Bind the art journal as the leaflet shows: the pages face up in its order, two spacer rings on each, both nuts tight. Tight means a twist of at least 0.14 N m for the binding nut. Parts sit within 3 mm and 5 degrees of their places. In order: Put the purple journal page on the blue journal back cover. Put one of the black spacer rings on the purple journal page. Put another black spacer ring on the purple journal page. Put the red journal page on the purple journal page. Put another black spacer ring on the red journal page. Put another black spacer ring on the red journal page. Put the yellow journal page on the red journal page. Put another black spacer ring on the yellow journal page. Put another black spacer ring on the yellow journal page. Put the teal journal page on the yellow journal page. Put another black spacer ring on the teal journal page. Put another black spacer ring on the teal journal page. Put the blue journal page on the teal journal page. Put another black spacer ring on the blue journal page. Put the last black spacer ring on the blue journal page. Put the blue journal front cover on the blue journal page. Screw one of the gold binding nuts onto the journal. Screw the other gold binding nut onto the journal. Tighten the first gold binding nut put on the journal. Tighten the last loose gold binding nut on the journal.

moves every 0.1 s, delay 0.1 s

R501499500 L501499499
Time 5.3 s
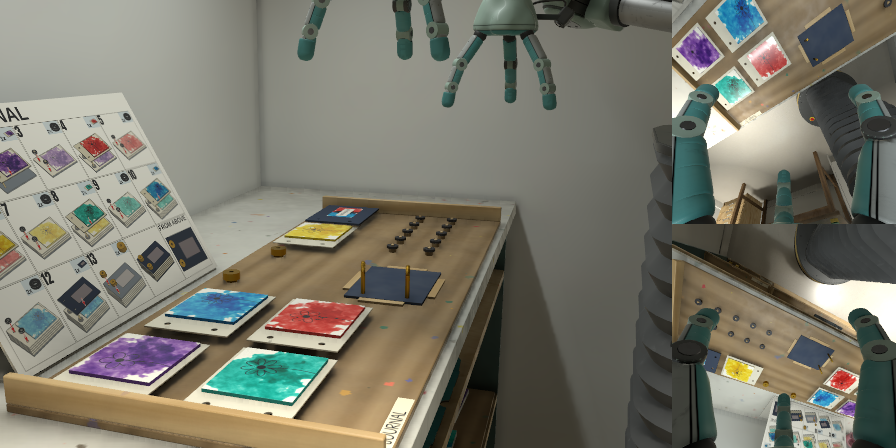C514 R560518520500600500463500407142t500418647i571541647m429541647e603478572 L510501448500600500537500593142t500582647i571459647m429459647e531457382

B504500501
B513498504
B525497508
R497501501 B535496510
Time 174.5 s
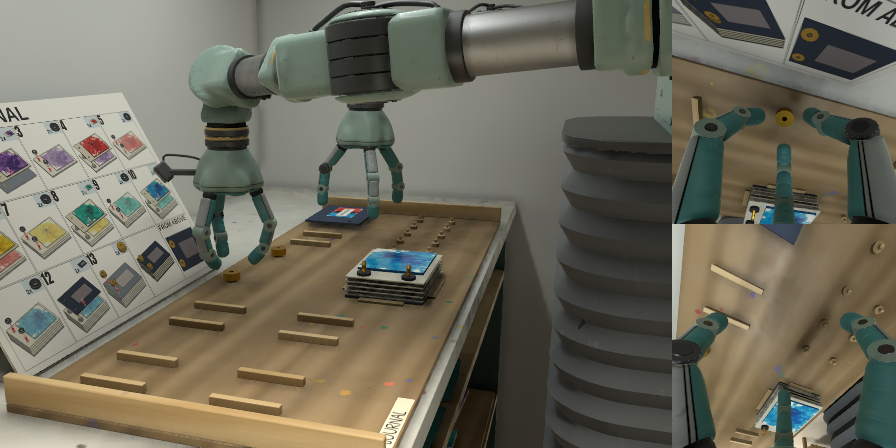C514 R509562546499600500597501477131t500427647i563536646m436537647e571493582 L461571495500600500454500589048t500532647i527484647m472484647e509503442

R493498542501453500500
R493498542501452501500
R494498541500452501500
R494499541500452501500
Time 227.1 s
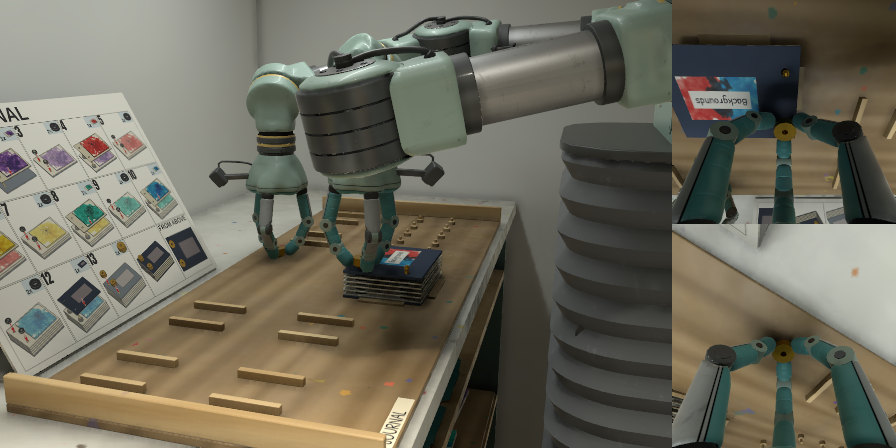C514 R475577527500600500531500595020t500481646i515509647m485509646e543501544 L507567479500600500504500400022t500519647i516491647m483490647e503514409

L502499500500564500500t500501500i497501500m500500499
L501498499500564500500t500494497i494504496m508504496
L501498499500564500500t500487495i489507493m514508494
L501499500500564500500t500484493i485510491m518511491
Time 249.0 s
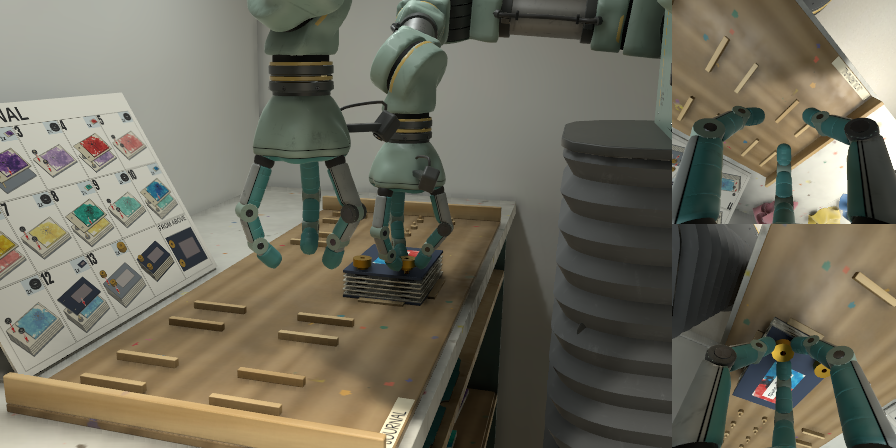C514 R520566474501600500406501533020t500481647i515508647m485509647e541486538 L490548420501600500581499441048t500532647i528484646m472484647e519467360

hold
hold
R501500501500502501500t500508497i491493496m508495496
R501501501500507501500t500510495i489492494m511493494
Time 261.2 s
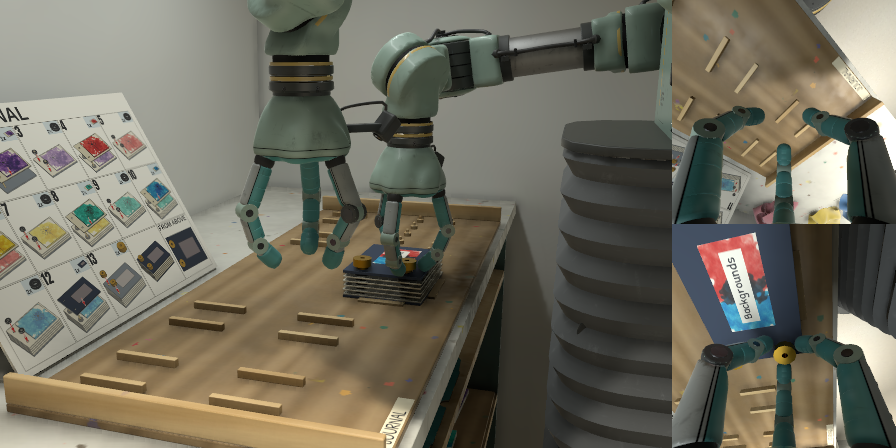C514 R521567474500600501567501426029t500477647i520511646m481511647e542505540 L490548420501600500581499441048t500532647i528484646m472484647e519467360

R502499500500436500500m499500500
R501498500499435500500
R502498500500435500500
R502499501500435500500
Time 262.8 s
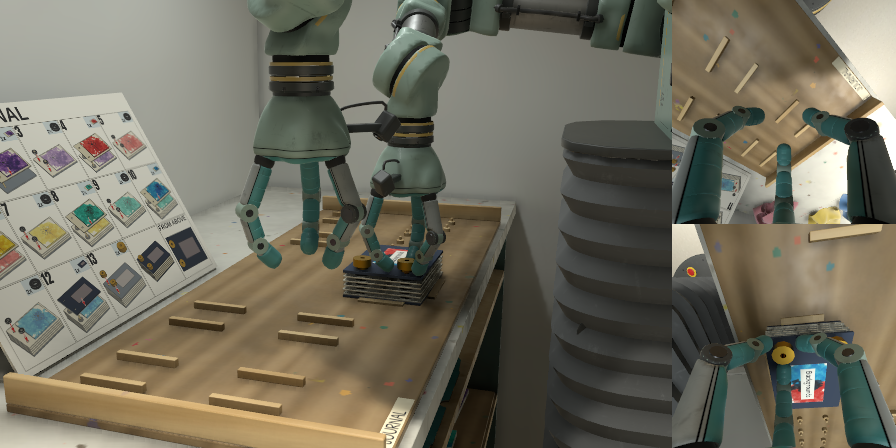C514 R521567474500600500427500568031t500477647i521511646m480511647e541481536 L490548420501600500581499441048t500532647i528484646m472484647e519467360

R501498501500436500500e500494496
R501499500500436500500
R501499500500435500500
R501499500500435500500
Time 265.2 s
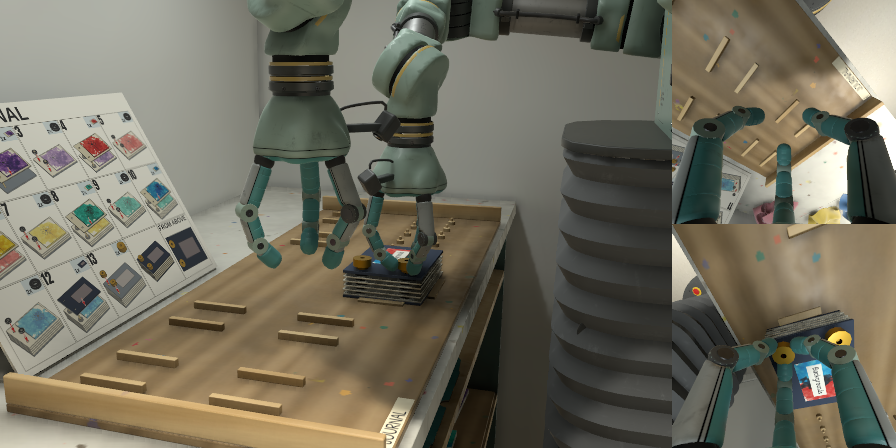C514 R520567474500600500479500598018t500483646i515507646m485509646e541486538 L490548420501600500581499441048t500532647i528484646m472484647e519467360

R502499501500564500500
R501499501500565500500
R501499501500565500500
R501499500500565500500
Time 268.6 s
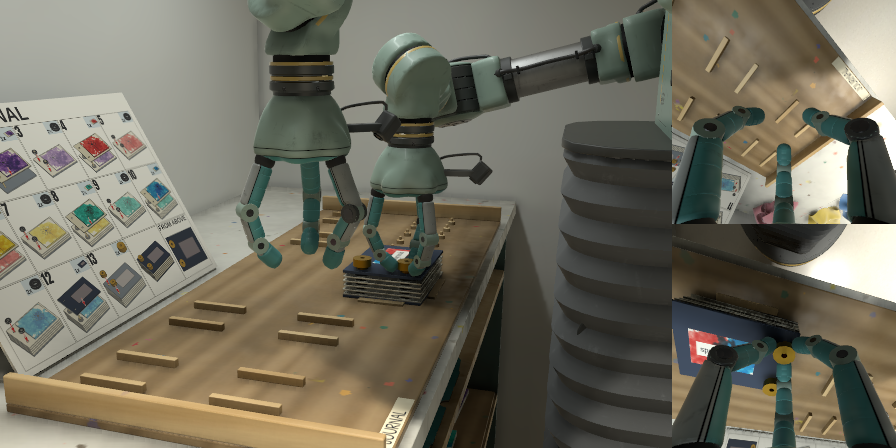C514 R521567474500600500456500410023t500481647i517510647m484510647e544516540 L490548420501600500581499441048t500532647i528484646m472484647e519467360

R501499500500436500500m497502500
R502498500500436500500
R502498501500436500500t500498500
R502498501500435500500
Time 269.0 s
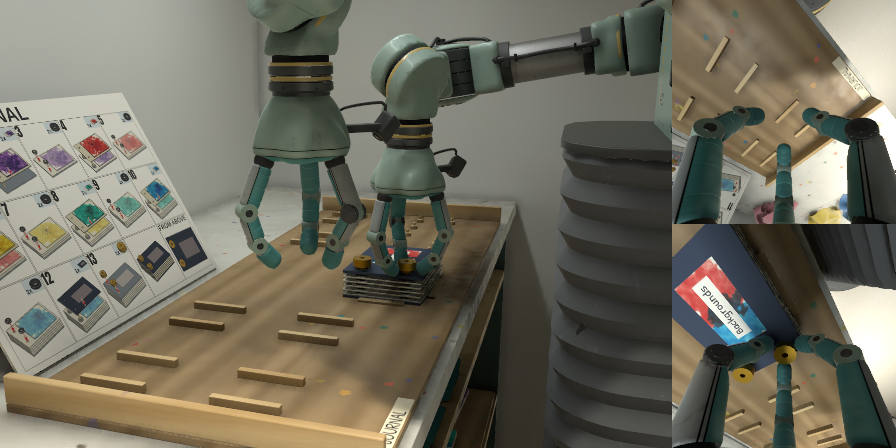C514 R521568474500600500534500406029t500478647i520511647m480512647e542507541 L490548420501600500581499441048t500532647i528484646m472484647e519467360

R501499501500435500500
R501499500500435500500
R501498500500436500500
R501498500500436500500
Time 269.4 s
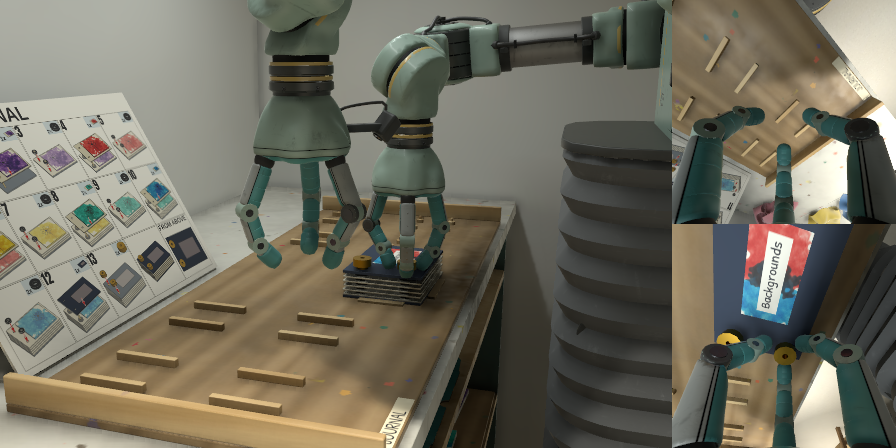C514 R521568474500600500592500460030t500477647i520511647m480512647e541499540 L490548420501600500581499441048t500532647i528484646m472484647e519467360

R502498501500436500500e499485499
R502499501500435500500m499500500
R502499501500435500500
R501498500500435500500
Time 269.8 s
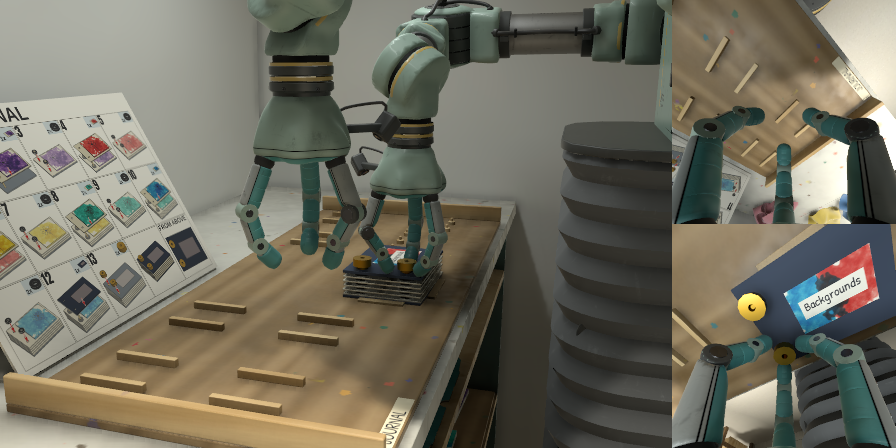C514 R521568474500600500592500538031t500477647i520511647m480512647e541493539 L490549420501600500581499441048t500532647i528484646m472484647e519467360

R501498500500436500500
R501498501500436500500
R501499501500436500500
R501499501500435500500
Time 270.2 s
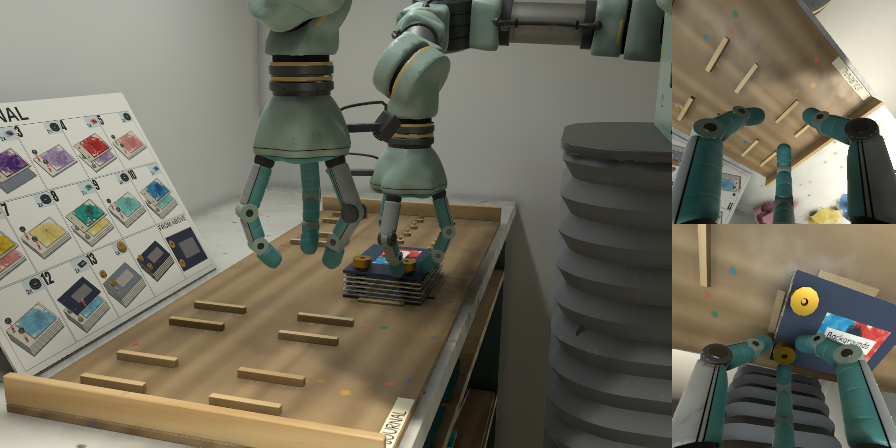C514 R520567474500600500537500593031t500477647i520511647m479512647e541487538 L490548420501600500581499441048t500532647i528484646m472484647e519467360

R501499501500435499500
R501498500500435500500
R502498500499436500500
R502498500499436500500
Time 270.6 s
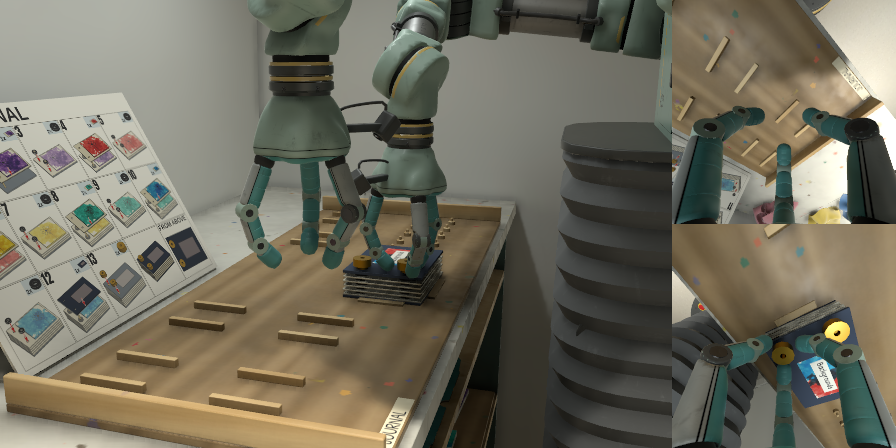C514 R520567474500600500458500591031t500477647i520511647m479512647e541482536 L490548420501600500581499441048t500532647i528484646m472484647e519467360

R501499501500436500500
R501499501500435500500
R501499501500435500500
R501499500500435500500
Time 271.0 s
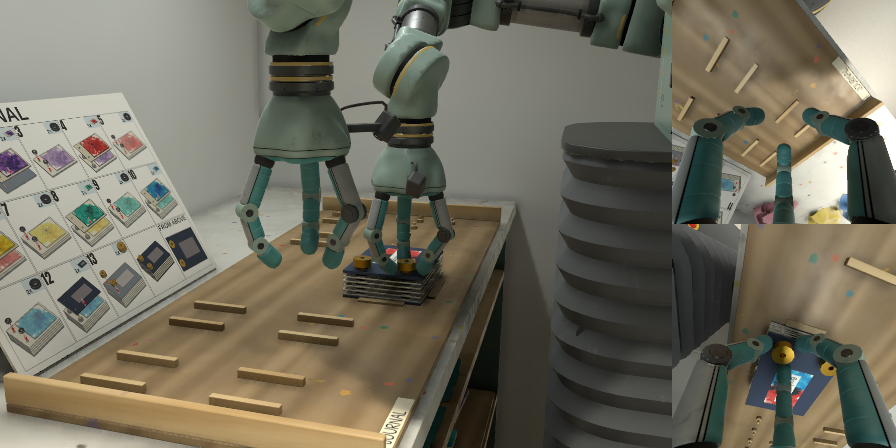C514 R520567474500600500405500532031t500477647i520511647m479512647e541478535 L490548420501600500581499441048t500532647i528484646m472484647e519467360

R501498500500436500500
R501498500500436500500
R501498501500441500500
R501499501500460500500
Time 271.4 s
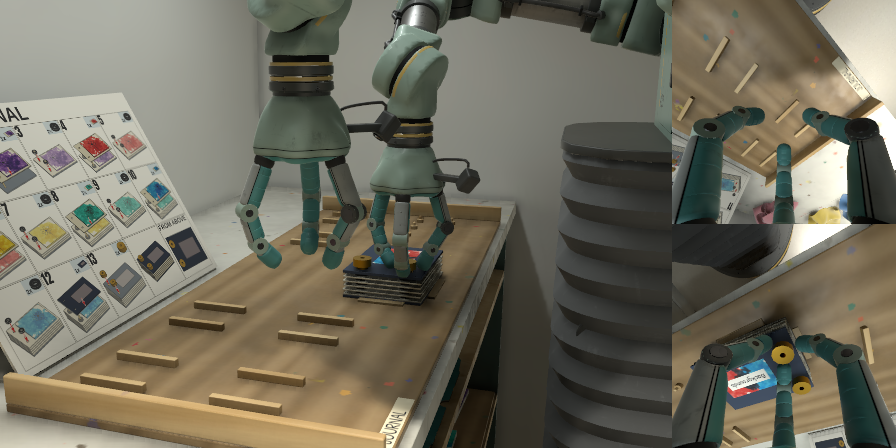C514 R520567474500600500411500454031t500477647i520511647m479512647e541475533 L490548420501600500581499441048t500532647i528484646m472484647e519467360

R502499501500480500500
hold
hold
hold
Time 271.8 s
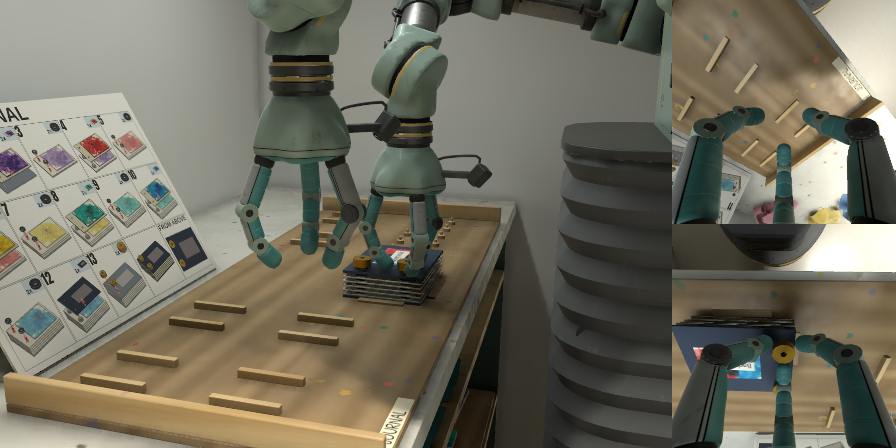C514 R521567474500600500426500433031t500477647i520511647m479512647e541475532 L490548420501600500581499441048t500532647i528484646m472484647e519467360

R501499500500503500500t500506500i496497500m505497500
R501499500500508500500
R502499500500527500500t500506500i496497500
R502499501500546500500t500501500i495498500m505497500
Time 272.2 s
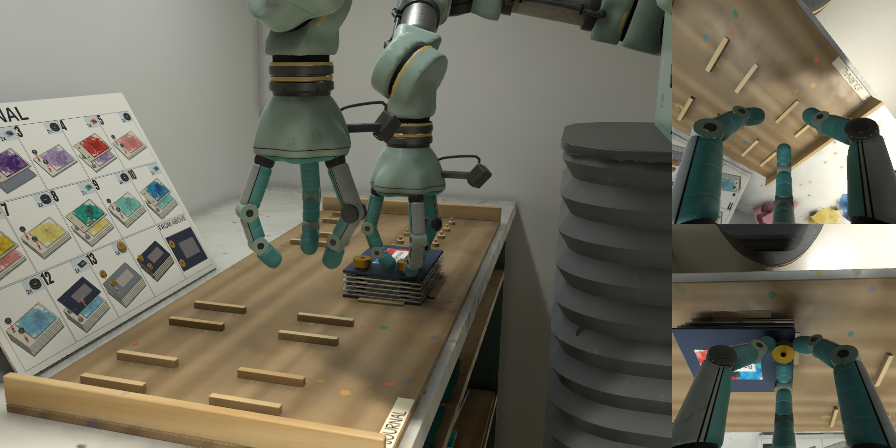C514 R520567474501600500419500442022t500481648i517509647m484510647e541475533 L490548420501600500581499441048t500532647i528484646m472484647e519467360

R502499501500559500500t500501499i499500500m505497500e499512507
R501499501500563500500t500507497i494497497m506496497
R501499501500565501500t500513495i488493493m511493493
R501499501500565501500t500516493i482491489m516490489
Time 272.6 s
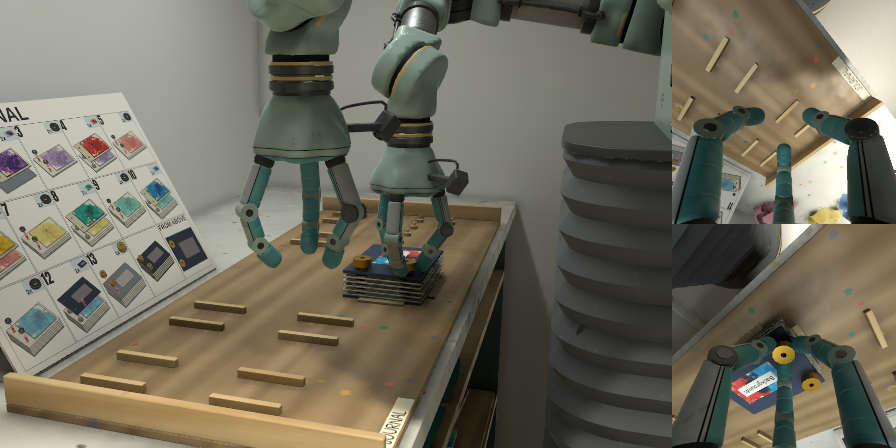C514 R521567474501600500401501514020t500482647i516508647m486509647e541479535 L490548420501600500581499441048t500532647i528484646m472484647e519467360

R501499501500565501500i482492490m515490490
R501498501500565500500t500514493
R501498501500565500500m514489491
R501498501500565500500
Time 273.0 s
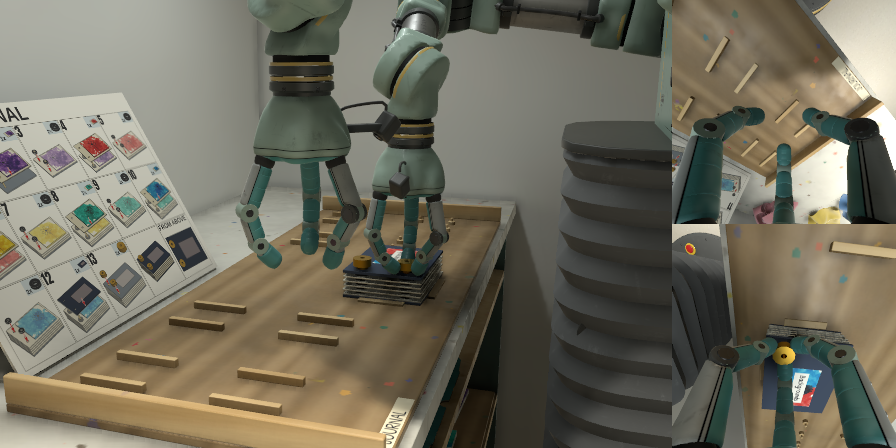C514 R521567474500600500442500581018t500483647i516508646m486510646e541482536 L490548420501600500581499441048t500532647i528484646m472484647e519467360

R501498501500565500500
R501498501500565500500
R501498501500564500500
R501499500500564500500
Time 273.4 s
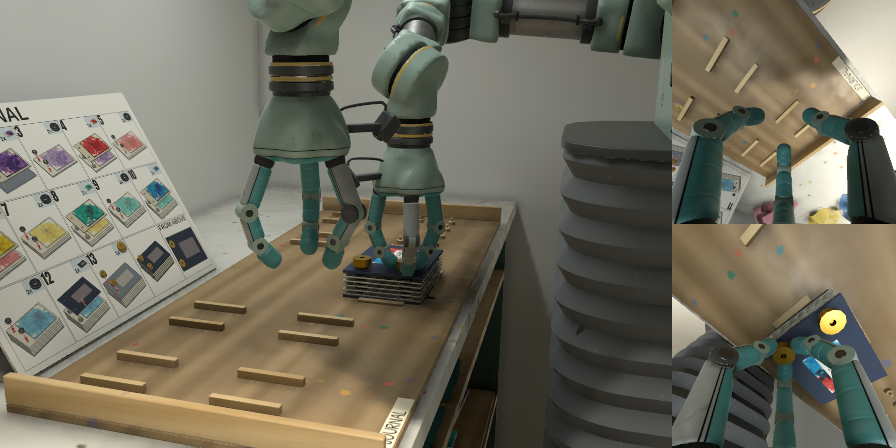C514 R520567474500600500519500598018t500483647i515508646m485509646e541487538 L490548420501600500581499441048t500532647i528484646m472484647e519467360

R501499500501565501500
R502499500501565500500e500518503
R501498501500565500500
R501499501500565500500t500513494i483493491m516488490
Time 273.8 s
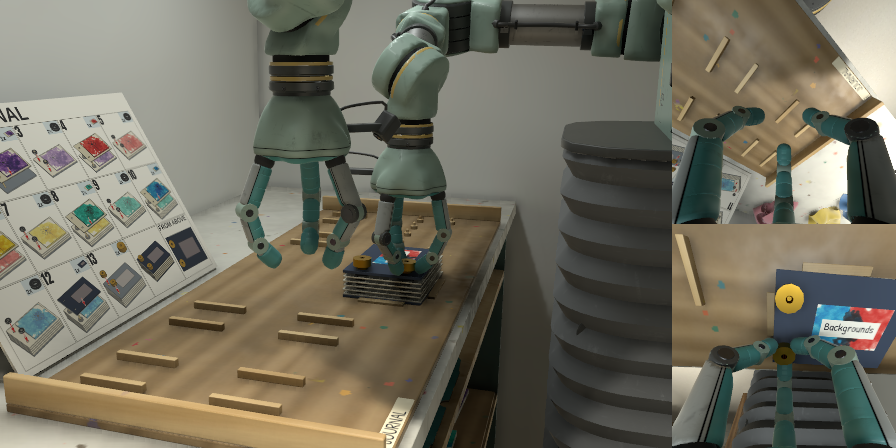C514 R520568474500600500584500554018t500484646i515508646m485509647e541493539 L490548420501600500581499441048t500532647i528484646m472484647e519467360

R501498500500564500500
R501499500501564500500
R501499500500564500500
R501498500500565501500
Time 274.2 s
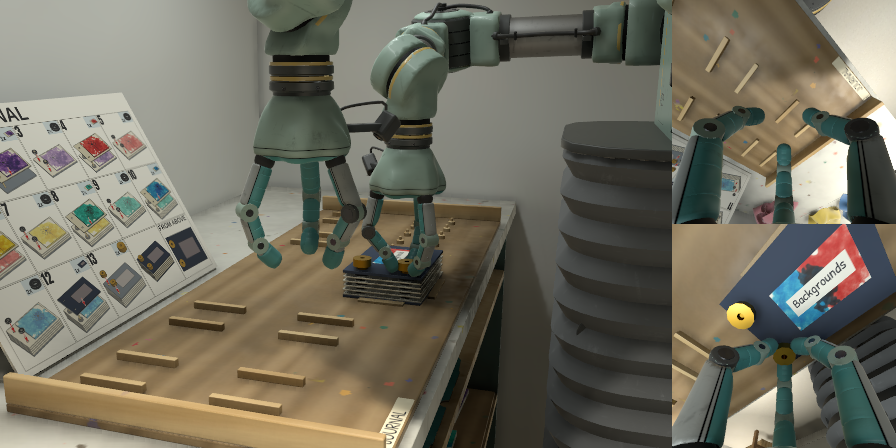C514 R521568474500600500597500477018t500484646i515509646m485509647e541499540 L490548420501600500581499441048t500532647i528484646m472484647e519467360

R501498500500565501500
R501498500500565500500e502523499
R501499500500565500500
R501499500500565500500
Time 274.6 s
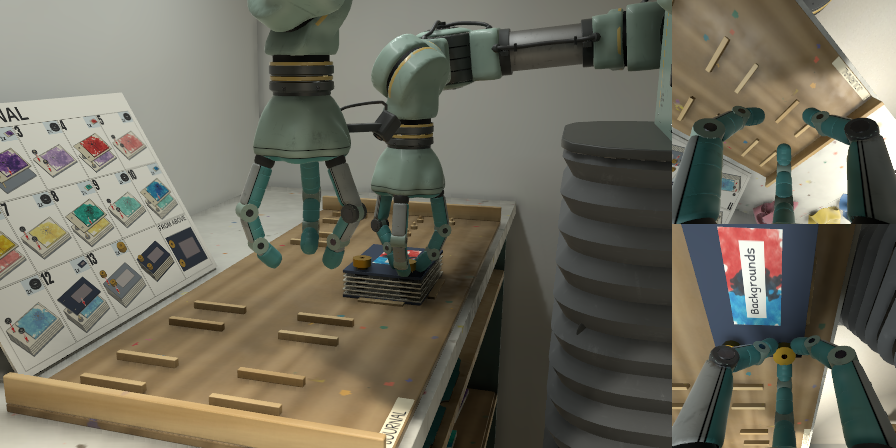C514 R521568474500600500550500414018t500484646i515509646m485509647e542506541 L490548420501600500581499441048t500532647i528484646m472484647e519467360

R500499500500564500500
R500499500500564500500
R500499500500564500500
R500499500500561501500
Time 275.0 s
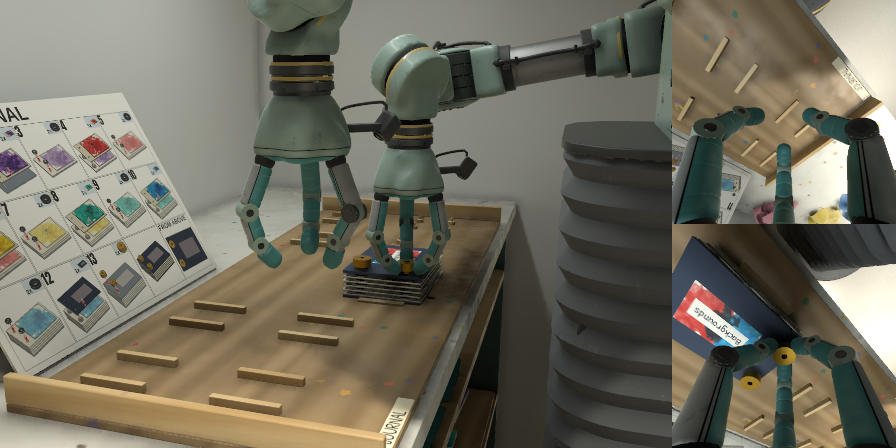C514 R521568474501600500473500404018t500484646i515508646m485509646e543514540 L490548420501600500581499441048t500532647i528484646m472484647e519467360

R500499500500542501500
R500499500500521501500
hold
R500499501500501500500
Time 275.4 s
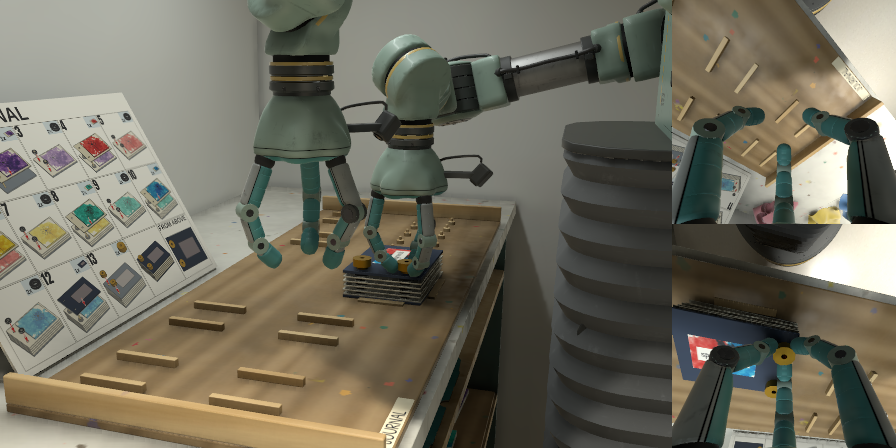C514 R521568474500600500439500421018t500484646i515508646m485509646e544518540 L490548420501600500581499441048t500532647i528484646m472484647e519467360

hold
Rt500509496i487495494m512490493
R500498500500497501500t500503499i495498498m504497498
R500498500500491501500t500499500i501500500m499500500
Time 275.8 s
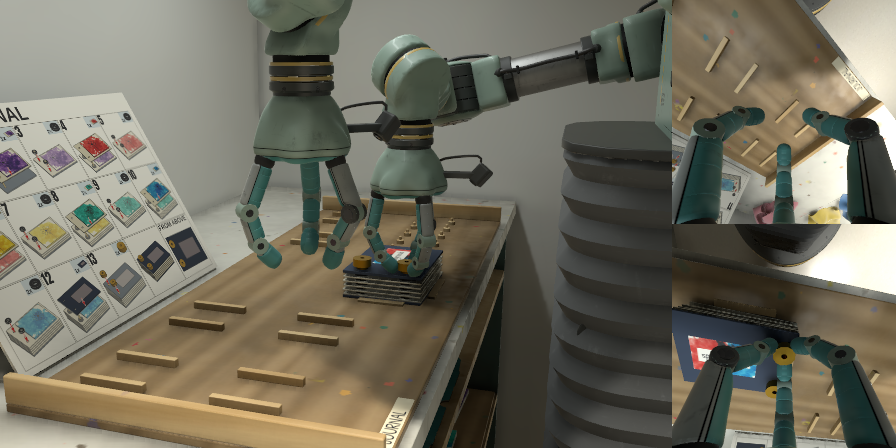C514 R521568474501600500439500421019t500483647i516508646m485509647e544518540 L490548420501600500581499441048t500532647i528484646m472484647e519467360

R500499500500473500500t500498500i502501500m498501500
R500499501500453500500t500497500i502502500m497502500
R501499501500440500500t500497500i503502500m497503500
R502498501500436500500t500496499i503502500m497502500
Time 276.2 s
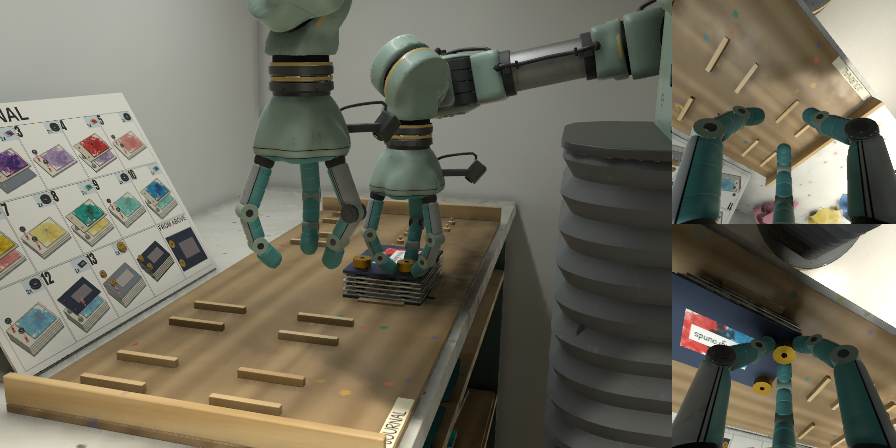C514 R520568474500600500482500402026t500479647i518510647m482511647e543513540 L490548420501600500581499441048t500532647i528484646m472484647e519467360

R502498500500435500500
R502498500500435500500e498483502
R501499500499435500500m499500500
R502499501499436500500
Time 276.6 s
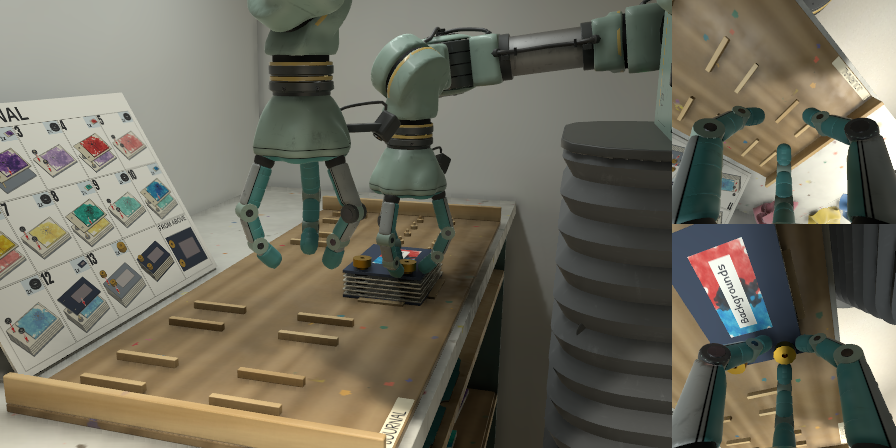C514 R521568474500600500559500419031t500476646i520511647m480512647e542505540 L490548420501600500581499441048t500532647i528484646m472484647e519467360

R501499501500436500500
R501498501500436500500
R501498500500435500500
R501498500500435500500
